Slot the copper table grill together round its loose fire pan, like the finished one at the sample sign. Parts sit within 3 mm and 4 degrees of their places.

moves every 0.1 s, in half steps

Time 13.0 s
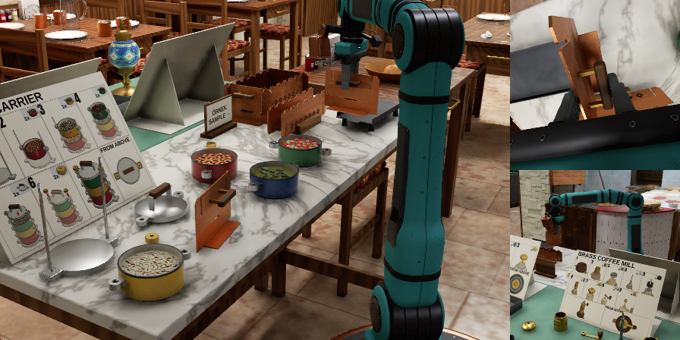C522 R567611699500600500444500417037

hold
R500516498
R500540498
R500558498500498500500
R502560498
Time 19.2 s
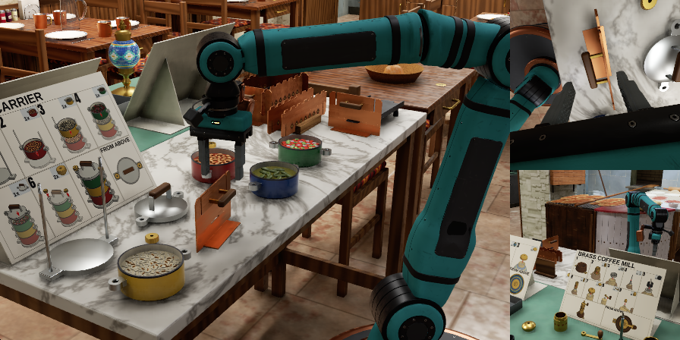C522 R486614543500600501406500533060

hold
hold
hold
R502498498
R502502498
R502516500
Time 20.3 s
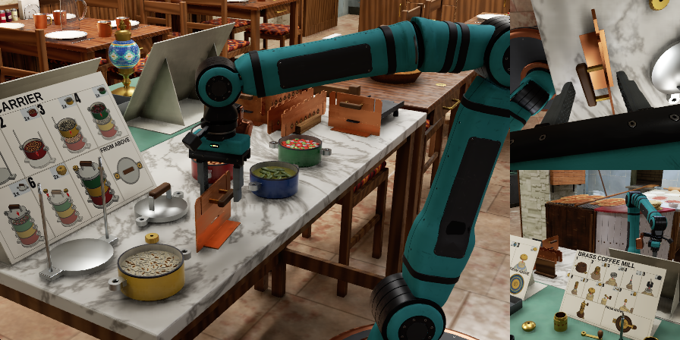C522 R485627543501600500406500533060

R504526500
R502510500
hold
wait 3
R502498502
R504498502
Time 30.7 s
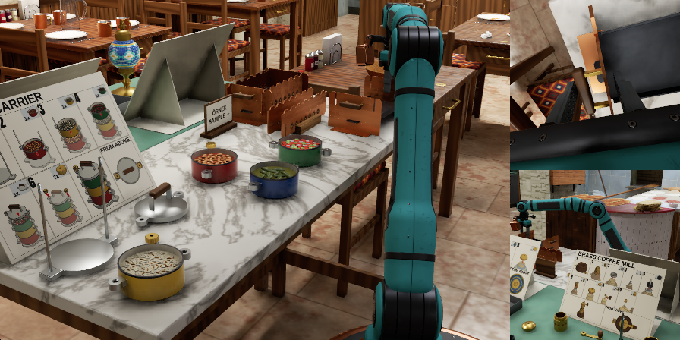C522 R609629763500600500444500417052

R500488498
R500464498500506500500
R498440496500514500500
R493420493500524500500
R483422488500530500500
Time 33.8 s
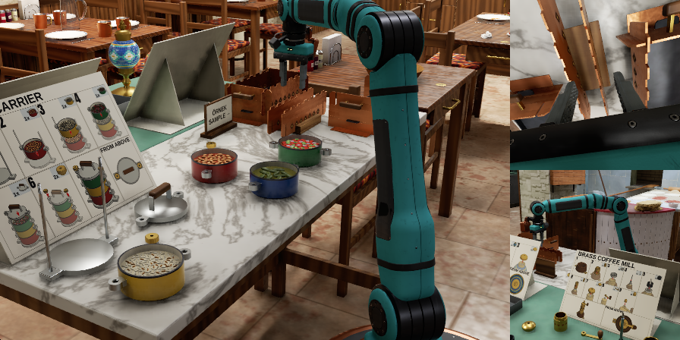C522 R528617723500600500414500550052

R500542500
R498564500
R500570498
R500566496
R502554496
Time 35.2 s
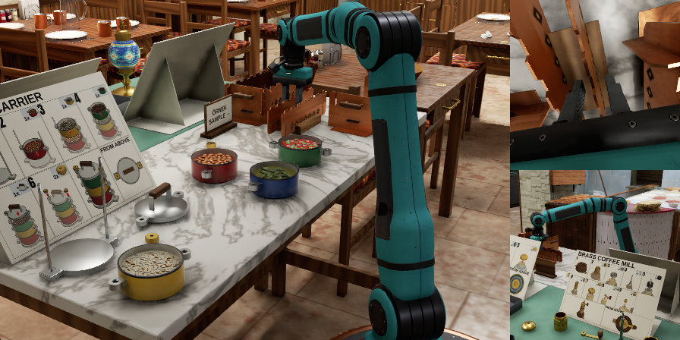C522 R527635724500600500414500550030

hold
R500496498500500500470
hold
hold
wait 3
R502482498
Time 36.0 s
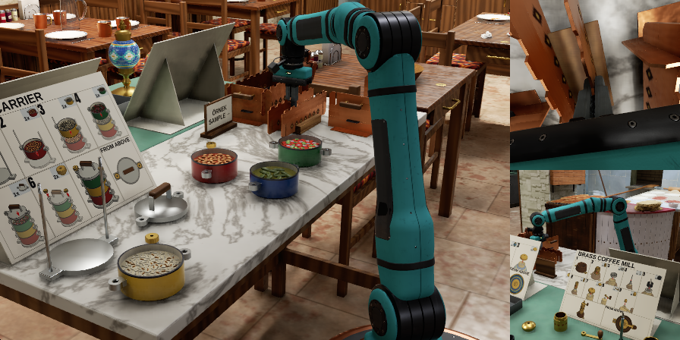C522 R527634724500600500414500550003

R504454498
R508420499
R514394503
R537396513
R567412526
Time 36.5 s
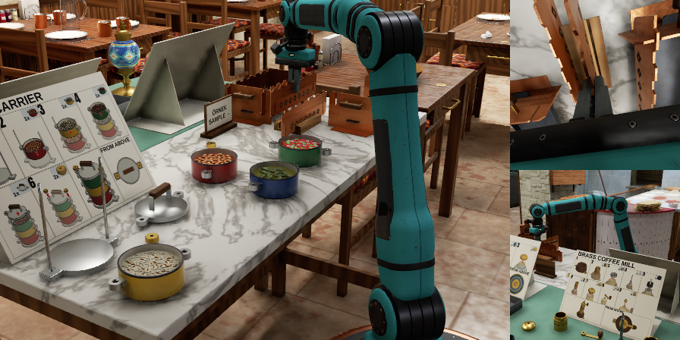C522 R530619725500600500414500550003

R596432537500502500500
R612446542
R616452542502504500500
R618456539502506500500
R616466542
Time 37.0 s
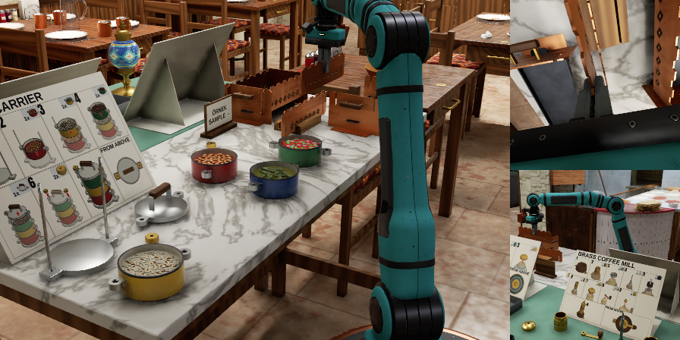C522 R554607734500600500415500552003

R616482544500506500500
R606496541
R589500534500504498500
R560500521
R531498509
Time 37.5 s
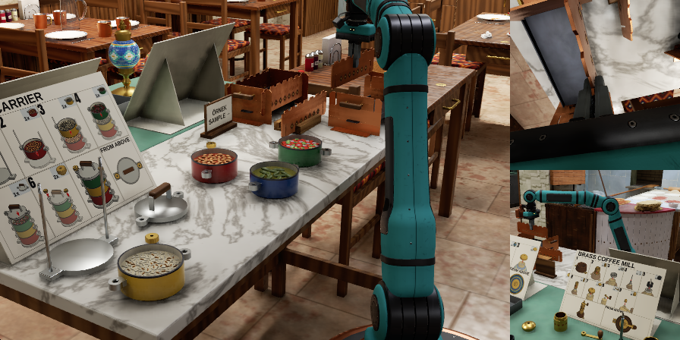C522 R576606743500600499416500555003

R510496501
hold
hold
R500506498
R498518500502502500500
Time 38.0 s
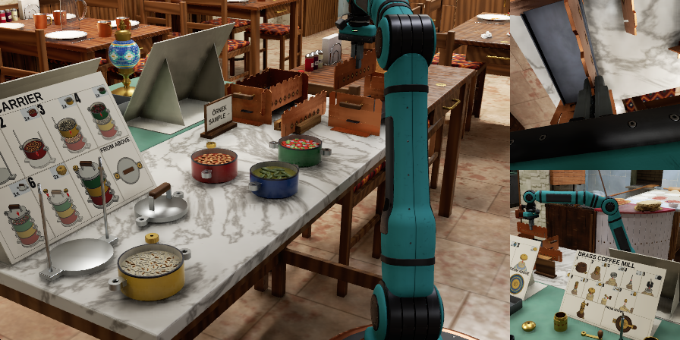C522 R577607743500600500417500555003

R498528500
R500528498
R500526496
R502522496
R502520498500500500500
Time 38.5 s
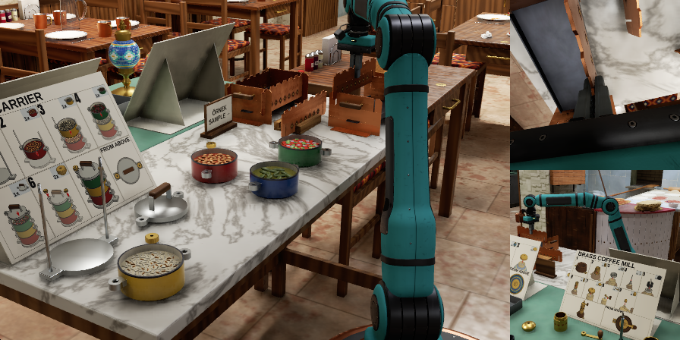C522 R577615744500600500417500556003

R502516498
R500514498
R500516496
R500520496
R502526498
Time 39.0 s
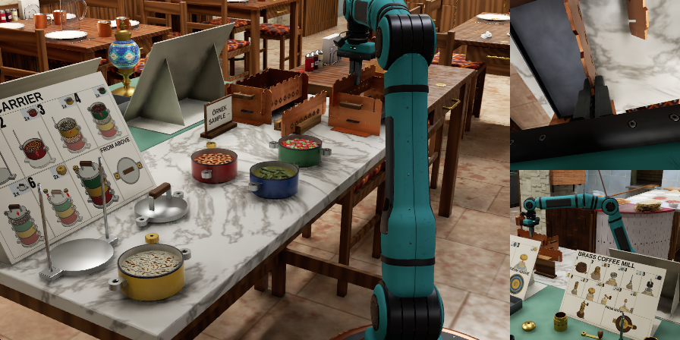C522 R577620744500600500417500555003

R502534498
R502542498
R500538498
R502528498
R500514498
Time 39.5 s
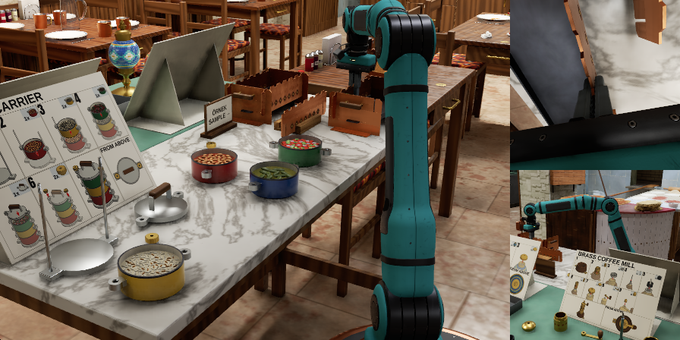C522 R577629744500600500417500555003

hold
hold
R500494498
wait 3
R502498498500500500527
R502500498
R502502496
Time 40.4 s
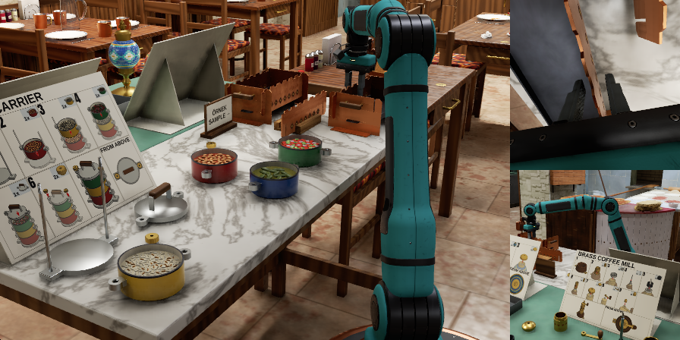C522 R577629744500600500417500555030

hold
hold
hold
R502494498
R502478498
R502456498
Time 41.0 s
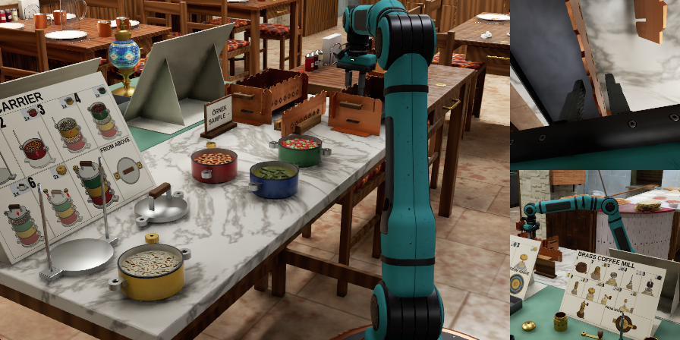C522 R577628744500600500417500555030

R495428494
R487408489
R463422469
R435458450500498500500
R414490434500496500500
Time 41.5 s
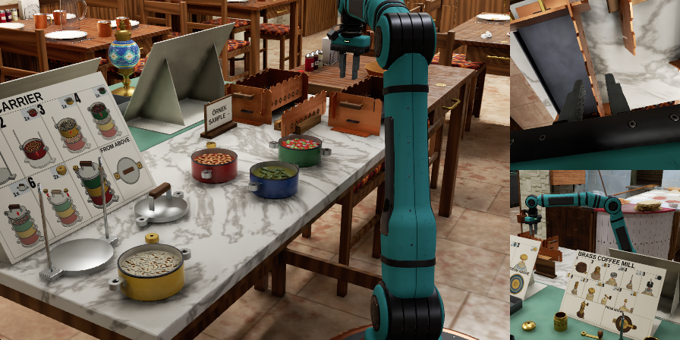C522 R569614738501600500416500555030

R405504430
R407504428500496502500
R407504430500496502500
R409504432500496502500
R412504434500496500500
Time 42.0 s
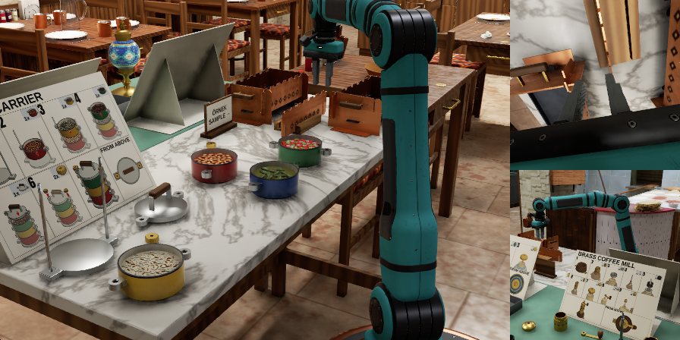C522 R547616723500600501415500552030

R424506443498496500500
R440504455
R465502473500498502500
R485500487500498502500
hold
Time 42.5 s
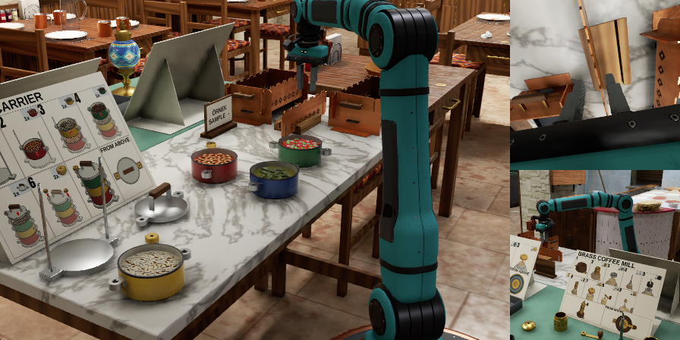C522 R537617715500600500414500550030

hold
hold
R500518498
R500542498
R500564500
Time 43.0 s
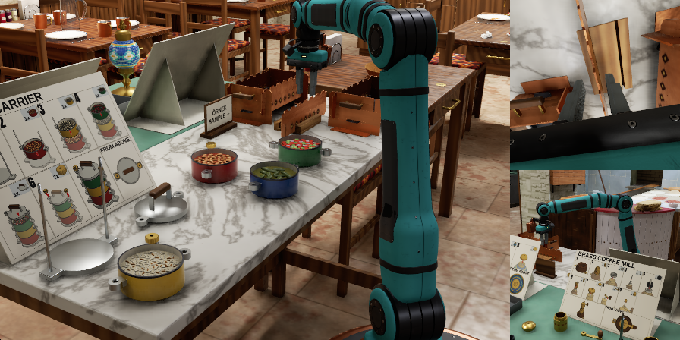C522 R537622716500600500413500550030

R500570498
R500566498
R500554498
R500532498
hold
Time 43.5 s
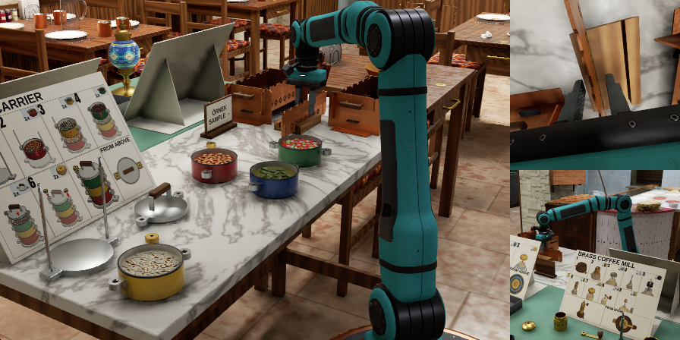C522 R537635716500600500413500550030

hold
hold
hold
R500496498500500500470
hold
hold
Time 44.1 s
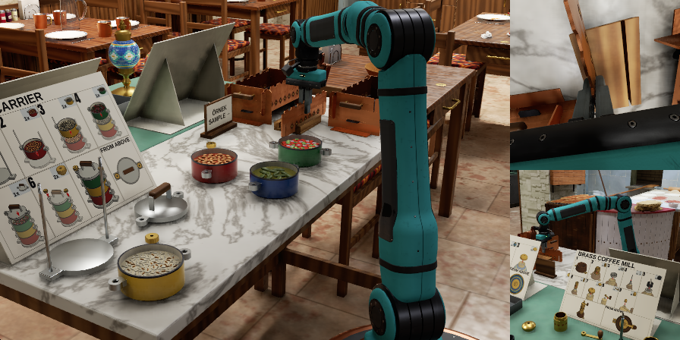C522 R537635716500600500414500550003

hold
R502494498
R502472498
R504444500
R510412503
R519394508
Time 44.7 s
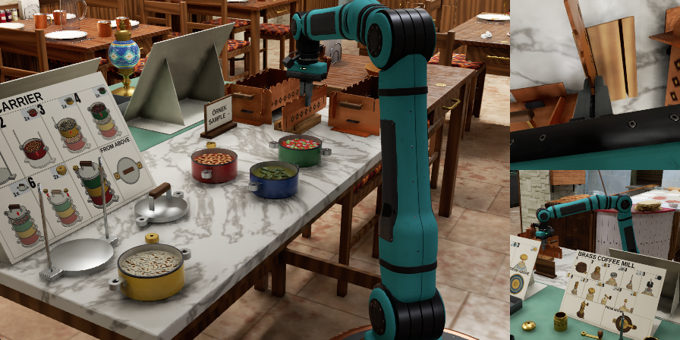C522 R537627716500600500413500550003

R538394521
R557402531500502500500
R578422539
R592436540
R604448537502502500500
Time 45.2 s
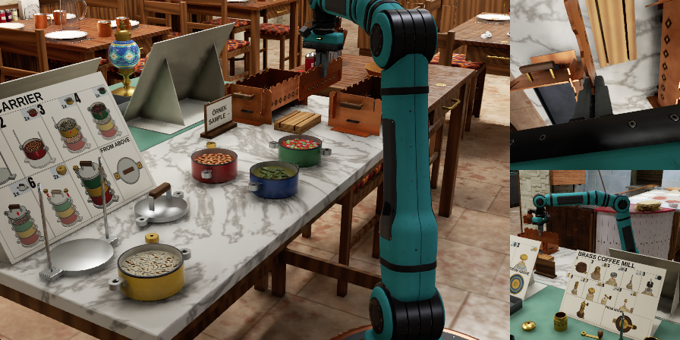C522 R551608724500600499414500551003

R611458528
R616472518502504498500
R619484505500504498500
R622494493
R621502487500504500500
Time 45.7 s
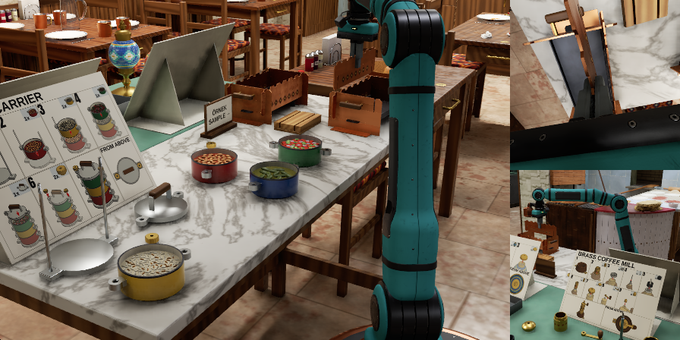C522 R577603728500600500415500553003

R619508487
R614510490500504500500
R598508495
R574506497500502498500
R544500498500502498500
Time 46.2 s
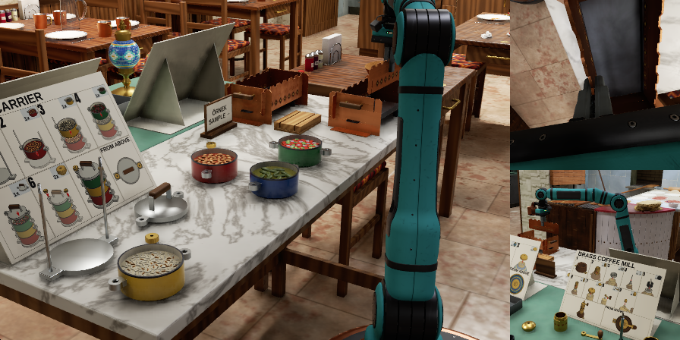C522 R601605726499600500416500555003

R518498498
hold
hold
hold
R500506498
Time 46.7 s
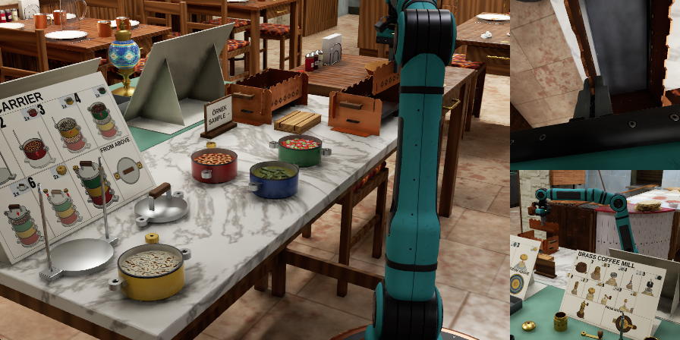C522 R603606726500600499417500555003

R498520498
R498530498
R500530498
R502526496
R502522498
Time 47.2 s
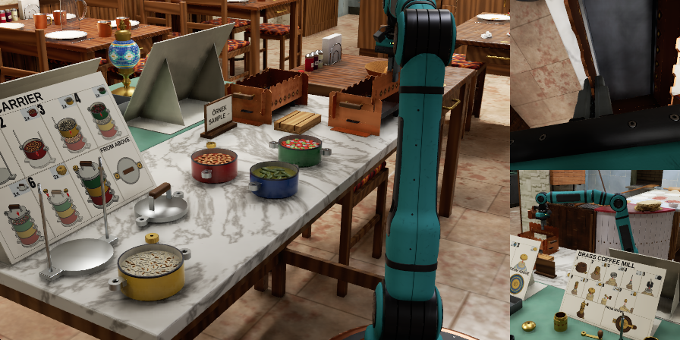C522 R603613727500600499417500555003

R500518498
R500516498
R500516498
R502516496
R502522496
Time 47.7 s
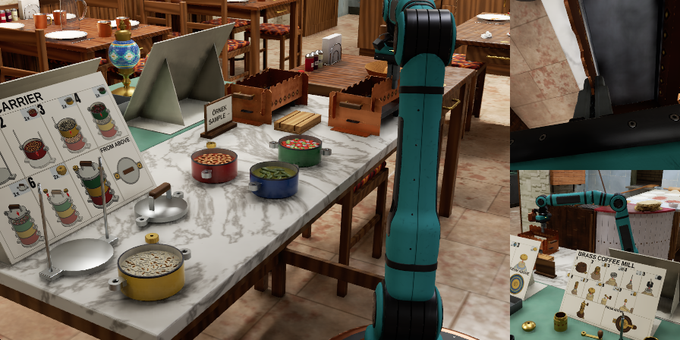C522 R603619727500600499417500555003

R500528496
R500536498
R502542498
R502538498
R502528498
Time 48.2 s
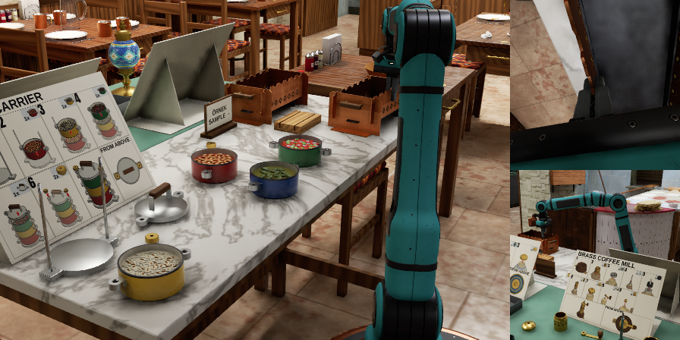C522 R603628726500600499417500555003

R502514498
hold
hold
R500494498
hold
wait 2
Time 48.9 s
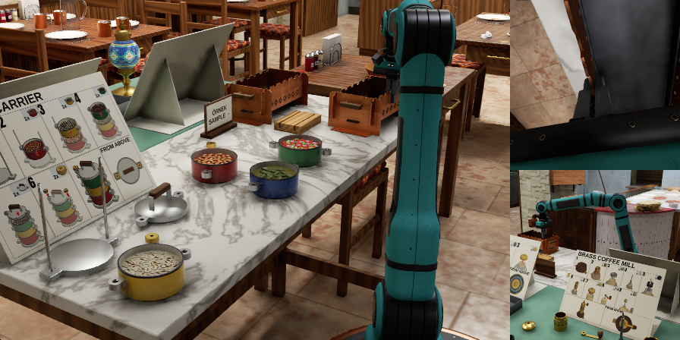C522 R603629727500600500417500555003

R502498498500500500537
R502500498
R500502498
R500502496
hold
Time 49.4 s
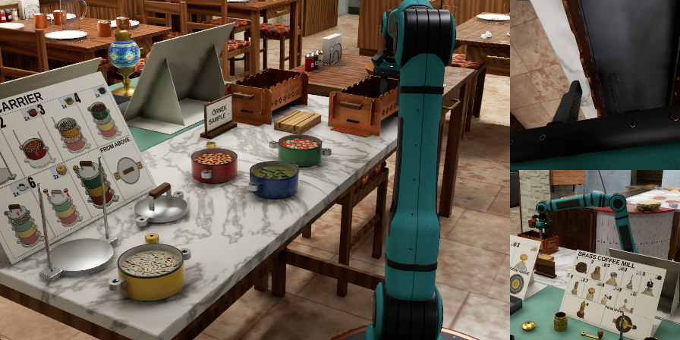C522 R603630726500600499417501555040

hold
R500494498
R500480498
R500458498
R502430498
R502408498
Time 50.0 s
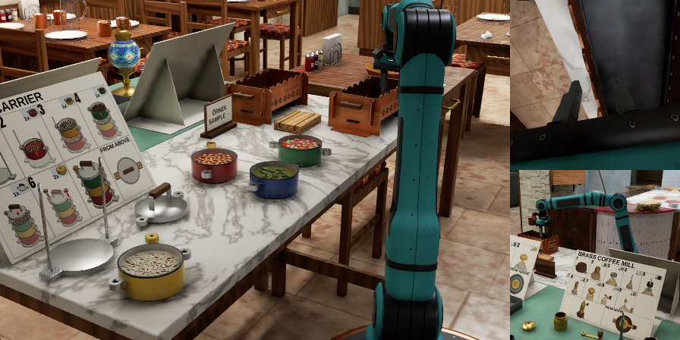C522 R602624726500600499417500555040

R502396498
R502394496
R502410496
R500430498
R500458498
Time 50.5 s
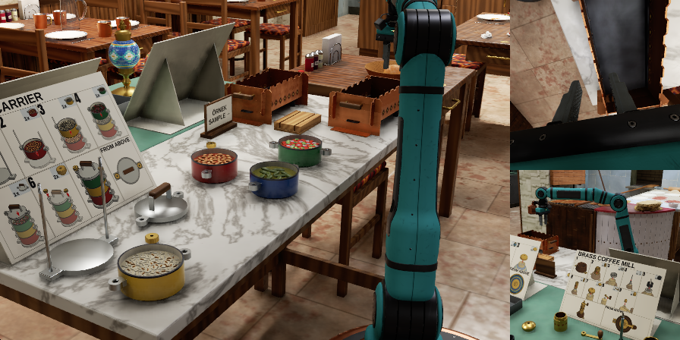C522 R603603726500600500417500555040

R500478498
hold
hold
hold
hold
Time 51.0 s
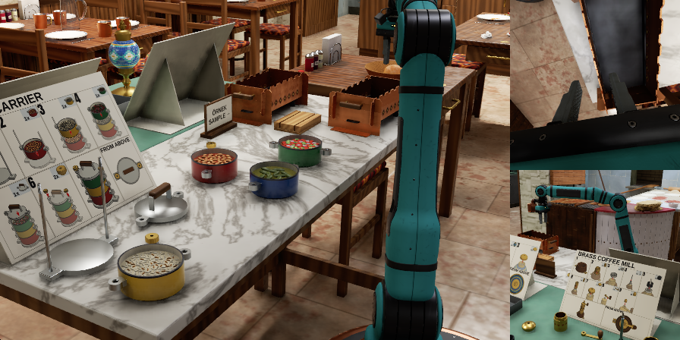C522 R603600726500600499417500555040

hold
hold
hold
hold
hold
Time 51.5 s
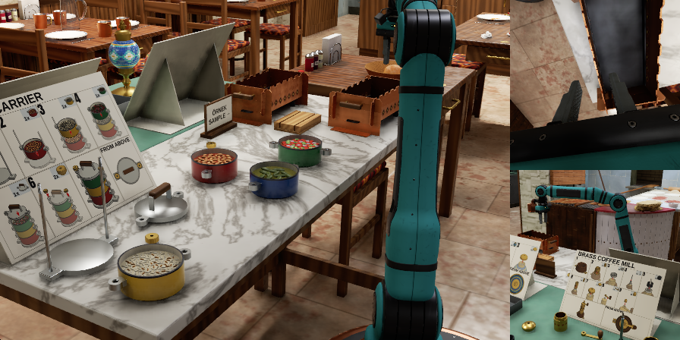C522 R603600726500600499417500555040

done
